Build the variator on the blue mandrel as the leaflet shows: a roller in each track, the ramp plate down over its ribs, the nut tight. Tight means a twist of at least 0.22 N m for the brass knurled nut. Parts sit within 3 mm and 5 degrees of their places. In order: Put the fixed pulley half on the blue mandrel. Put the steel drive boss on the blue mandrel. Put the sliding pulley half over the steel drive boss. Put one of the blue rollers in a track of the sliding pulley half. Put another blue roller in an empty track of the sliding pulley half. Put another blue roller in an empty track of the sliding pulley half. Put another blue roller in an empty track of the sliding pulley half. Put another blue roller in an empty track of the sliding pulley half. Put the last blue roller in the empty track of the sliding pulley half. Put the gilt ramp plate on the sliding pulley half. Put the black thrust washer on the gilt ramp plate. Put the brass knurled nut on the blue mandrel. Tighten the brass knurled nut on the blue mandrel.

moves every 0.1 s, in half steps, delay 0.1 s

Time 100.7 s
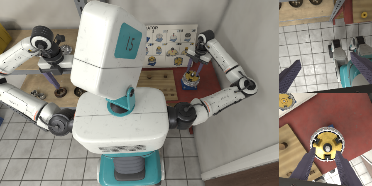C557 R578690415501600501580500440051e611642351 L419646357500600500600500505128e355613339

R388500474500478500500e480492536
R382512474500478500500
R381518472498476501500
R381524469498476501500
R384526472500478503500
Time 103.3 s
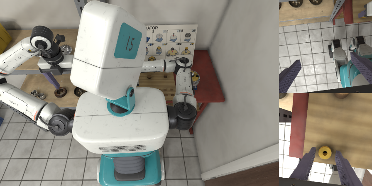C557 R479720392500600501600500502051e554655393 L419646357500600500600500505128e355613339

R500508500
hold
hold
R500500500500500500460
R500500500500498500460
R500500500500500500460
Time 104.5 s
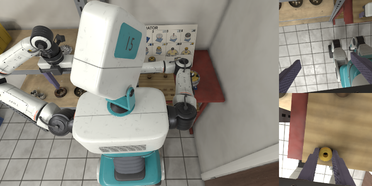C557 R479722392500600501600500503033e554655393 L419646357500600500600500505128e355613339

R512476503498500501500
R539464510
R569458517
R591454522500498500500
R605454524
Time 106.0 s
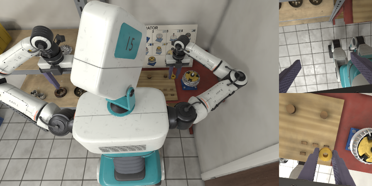C557 R555693411499600500600501506033e607642358 L419646357500600500600500505128e355613339

R614478532
R609484531
R589492522500498497500
R561500513
R532510505
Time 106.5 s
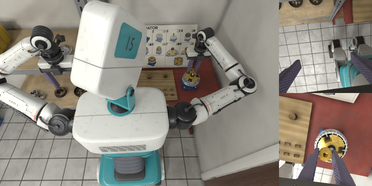C557 R581690417499600500600501508033e611642351 L419646357500600500600500505128e355613339

R511514501
R500510500
hold
hold
hold
R500500500
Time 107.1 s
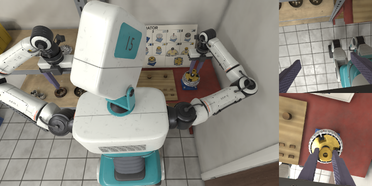C557 R582692417500600501600500508033e612642350 L419646357500600500600500505128e355613339

R500502500
R502504499
R502506499
R500508500
R499508498
R499508498
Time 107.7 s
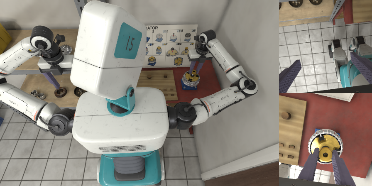C557 R582694417500600501600500508033e612643349 L419646357500600500600500505128e355613339

R500508500
R500508500
R500508500
R500508500
hold
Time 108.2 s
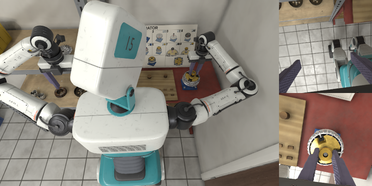C557 R582695417500600501600500508033e612643349 L419646357500600500600500505128e355613339

hold
R499504498500536500500
R499504498500574500500
R500504500500598500500
R500504500500610500500
R500504500501616502500e503496498
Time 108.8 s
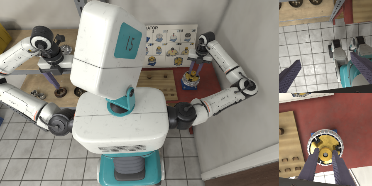C557 R583695417501600501588500453033e612644349 L419646357500600500600500505128e355613339

R500504500501620502500
R500504500500620500500
R500504500500618500500
R499504498501618502500
R499504498500620500500
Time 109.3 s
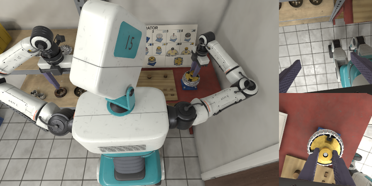C557 R583696417501600500497500400033e612643349 L419646357500600500600500505128e355613339

R499504498500620500500e502494496 Le502500499
R502504499500618500500
R502504499500618500500
R500504500500618500500
R500504500500618500500
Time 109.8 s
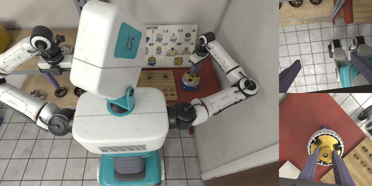C557 R583696416500600499409500459033e612643349 L419646357500600500600500505128e355613338

R499504498500620500500
R499504498500620500500
R499504498500618500500
R499504498500618500500e500494497 Le501500502
R499504498500618500500
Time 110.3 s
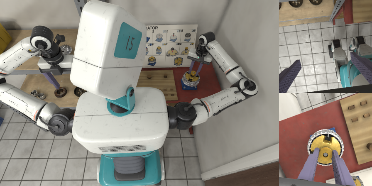C557 R583696416500600499423500563033e612643349 L419646357500600500600500505128e355613339

R499504498500618500500
R499504498500618500500
R499504498500618500500
R499506498500616500514
R499504498500604500507
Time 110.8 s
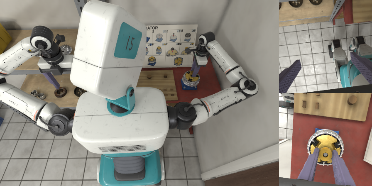C557 R582696416500600500522500598033e612643349 L419646357500600500600500505128e355613339

R499504498500586500500
R499504498500552500500
hold
hold
hold
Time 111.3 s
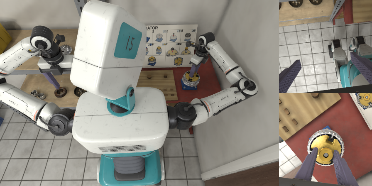C557 R582696416500600500568500574040e612644349 L419646357500600500600500505128e355613339

hold
hold
R500500500501476502500
R500500500501448502500e500494497 Le501500502
R500500500500420500500
R500500500500398500500
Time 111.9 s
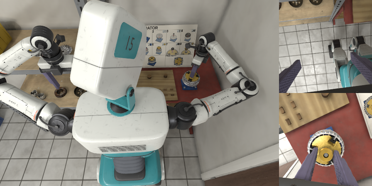C557 R582696416499600500537500593040e612643348 L419646357500600500600500505128e355613339

R500502500500388500500
R500500500500386500500
R500500500500386500500
R501500502500388500500
R501500502500388500500e500494500 Le501500502
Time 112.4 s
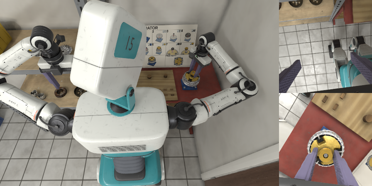C557 R583696415499600499437500578040e612644349 L419646357500600500600500505128e355613339

R500500500500386500500
R500500500500386500500
R500500500500386500500
R500500500500386500500
R500500500500386500500
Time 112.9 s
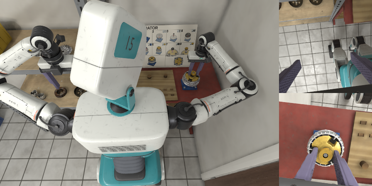C557 R583696416501600499402500482040e612643349 L419646357500600500600500505128e355613339

R498500501501386502500
R498500501501386502500
R500502500500386500500e500494497 Le501500502
R500500500500386500500
R500498500500386500500
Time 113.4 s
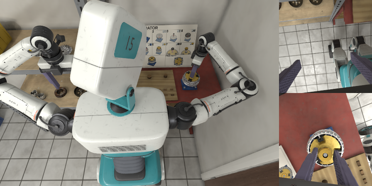C557 R583696416501600500470500405040e612643349 L419646357500600500600500505128e355613339

R502500499500386500500
R502502499500386500500
R500500500500388500500
R499500498500388500500
R499500498500386500500
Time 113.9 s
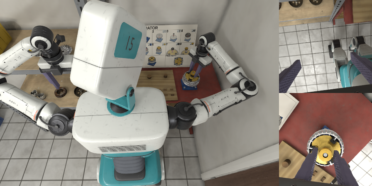C557 R583696417500600501569501428040e612644348 L419646357500600500600500505128e355613339

R500500500500386500500e500494500 Le501500502
R500500500502390499500
R500500500502410499500
R500500500499436498460
R500500500499466498500
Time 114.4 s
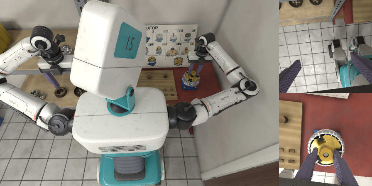C557 R582696416500600501600500508040e612643348 L419646357500600500600500505128e355613339

R500500500500488500500
hold
hold
hold
R497500500500504500500
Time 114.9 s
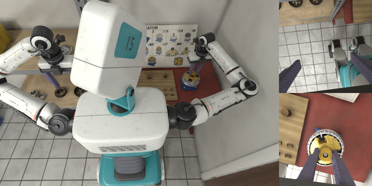C557 R582696416500600501599500514033e613643348 L419646357500600500600500505128e355613339

R497500500500524500500
R497498500500550500500
R497498500500580500500
R497498500500602500500
R500498500500612500500
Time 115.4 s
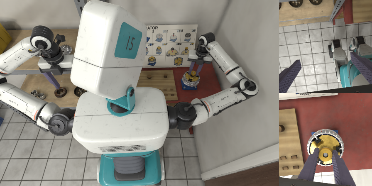C557 R583696417500600501591500459033e612644348 L419646357500600500600500505128e355613339

R500498500500614500500e502496499
R500498500500614500500
R500498500500614500500
R500498500500614500500
R500498500500614500500
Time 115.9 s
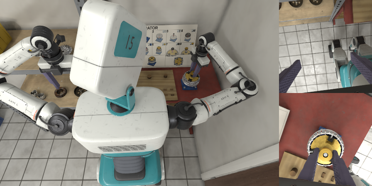C557 R583696417501600500507500400033e612644349 L419646357500600500600500505128e355613339

R500498500500614500500
R500498500500614500500e500494500 Le502500499
R502498499500614500500
R500498497500614500500
R499498498500614500500
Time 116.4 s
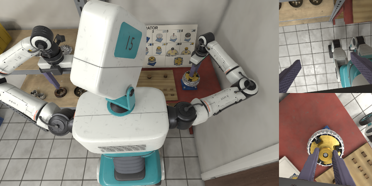C557 R583697416501600499416500446033e612643349 L419646357500600500600500505128e355613339

R499498498500614500500
R499498498500614500500
R500498497500614500500
R500498497500614500500e500494497 Le500502500
R498498497500614500500
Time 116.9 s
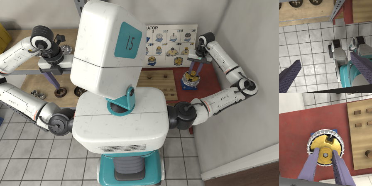C557 R583697416500600499413500549033e612643349 L419646357500600500600500505128e355613339

R498498497500614500500
R498498497500612500500
R498498497500612500500
R498498497500614500500
R499498498500614500500
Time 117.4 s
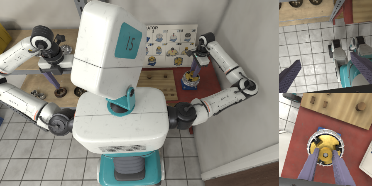C557 R583697416499600500501500600033e612643349 L419646357500600500600500505128e355613339

R499498498500610500514e500496497
R499498498500590500507
R499498498500564500500
R499498498500534500500
R499498498500512500500
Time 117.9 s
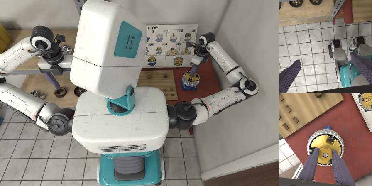C557 R582697416499600500567500575033e612643348 L419646357500600500600500505128e355613339

hold
hold
hold
hold
hold
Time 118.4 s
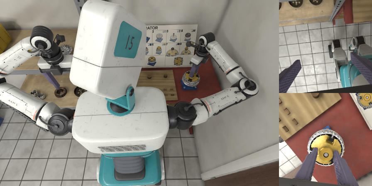C557 R582696416499600500567500574040e612643348 L419646357500600500600500505128e355613339

hold
R500500500500476500500
R500500500501448502500
R500500500501420502500
R500500500500398500500
R500500500500388500500
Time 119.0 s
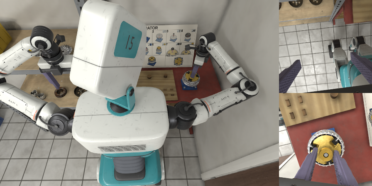C557 R582696416498600500517500599040e612643348 L419646357500600500600500505128e355613339

R498500501502386499500e500494500 Le502500499
R500500500502386499500
R500498500500386500500
R500500500500386500500
R500500500500386500500
